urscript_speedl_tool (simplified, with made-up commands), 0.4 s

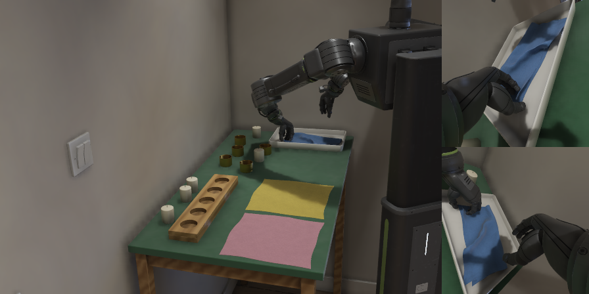R 415 607 1993, 0 100 0, -23 0 97, 43, tips 13 11 104, 17 67 105, 4 67 105, -10 67 102, -23 69 92. L 249 730 2019, -2 100 -1, -80 -2 -59, 24, tips 12 -21 105, 18 -57 105, 3 -58 105, -11 -59 102, -23 -60 92. Base. Camera 749, -2 35 94, 100 5 0

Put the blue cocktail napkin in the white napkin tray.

right: speedl(in_tool([0.000, 0.000, 0.000, 0.00, 0.00, 0.00]), a=5)
right: rq_move(118)
right: set_thumb([0.000, 0.000, 0.000])
right: set_index([0.000, 0.000, 0.000])
right: set_middle([0.000, 0.000, 0.000])
right: set_ring([0.000, 0.000, 0.000])
right: set_little([0.000, 0.000, 0.000])
left: speedl(in_tool([0.000, -0.011, 0.000, 0.02, 0.00, 0.00]), a=5)
left: rq_move(229)
left: set_thumb([0.000, -0.015, 0.000])
left: set_index([0.000, 0.019, 0.000])
left: set_middle([0.000, 0.013, 0.000])
left: set_ring([0.000, 0.017, 0.000])
left: set_little([0.000, 0.019, 0.000])
set_base([0.000, 0.000, 0.000])
